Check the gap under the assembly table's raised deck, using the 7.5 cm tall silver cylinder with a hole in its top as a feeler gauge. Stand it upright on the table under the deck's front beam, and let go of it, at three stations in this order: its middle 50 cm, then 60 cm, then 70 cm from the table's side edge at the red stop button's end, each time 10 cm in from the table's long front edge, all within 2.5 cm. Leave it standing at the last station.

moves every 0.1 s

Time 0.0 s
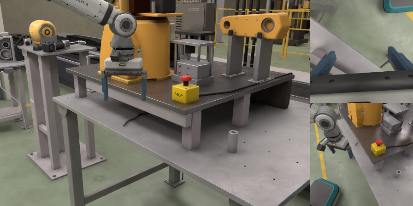C519 R481580484500600499400500508110e400486452

hold
R504501500502505503500
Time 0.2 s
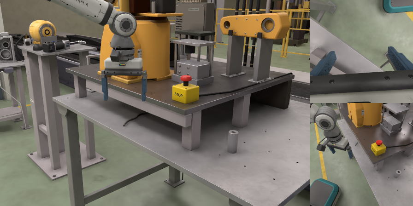C519 R481580484500600499400500508110e400486452

R511503499504513507500
R517505498505520510500
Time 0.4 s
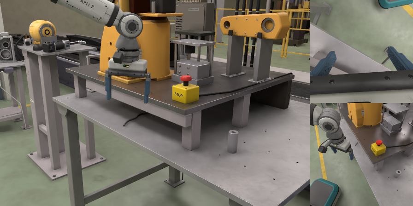C519 R484581483493600503402493520110e403488452

R520506498507523512500
R521505498508525513500
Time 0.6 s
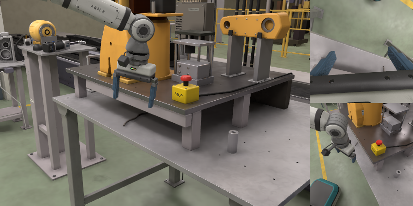C519 R488582483485598511409482537110e410492452

R522505498508526513500
R523505499508526513500
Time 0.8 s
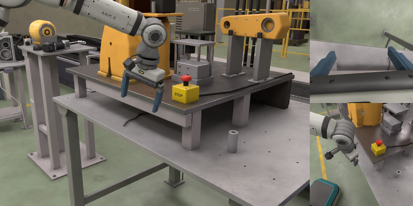C519 R492583482480596518417474549110e417497450

R523506500508525514500
R524506499508525514500
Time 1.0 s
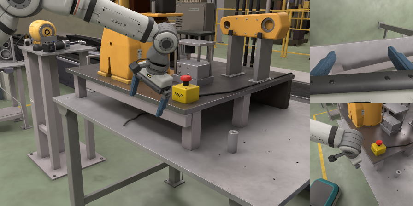C519 R498585482473591530435460564110e423502448

R524506499507526514500
R524504499507526513500
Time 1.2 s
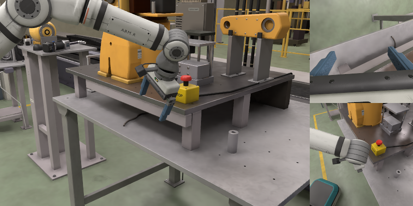C519 R503586482471587541453450573110e429508446

R525504498508525513500
R527504498508525513500
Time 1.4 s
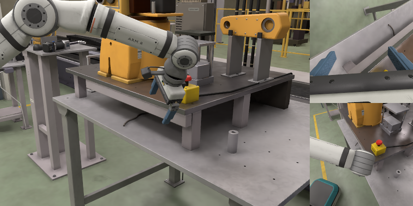C519 R507586482471583548468444576110e434513443

R527505498508526514500
R527504498508526514500
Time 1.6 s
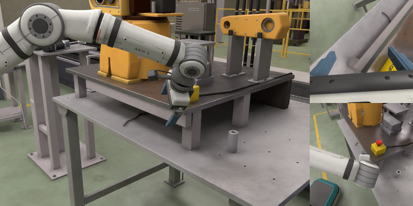C519 R514588481474575561495436577110e438518441

R528505497508525513500
R529505497508525513500
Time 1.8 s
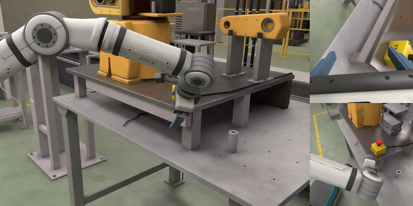C519 R520589480479569569515432572110e441523438

R529505497508525514500
R530504497508526514500
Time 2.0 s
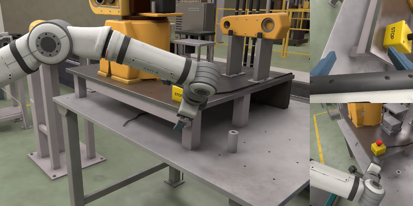C519 R526590479486563577536431563110e444528435

R530504499508525514500
R529504500509525514500
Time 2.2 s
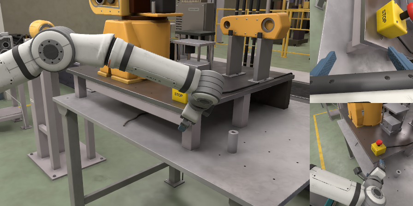C519 R533591479494557582554432550110e446532433

R529505500509525515500
R528506500509525515500
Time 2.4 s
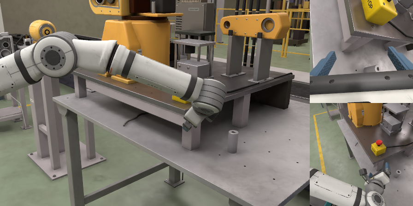C519 R537591479501552585566435538110e447535432

R528506502508525515500
R527508503508525515500
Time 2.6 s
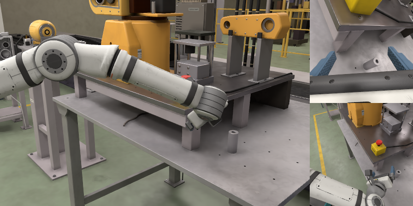C519 R545593480514546587581444516110e448537431

R527509503508525515475
R526510504508524515500
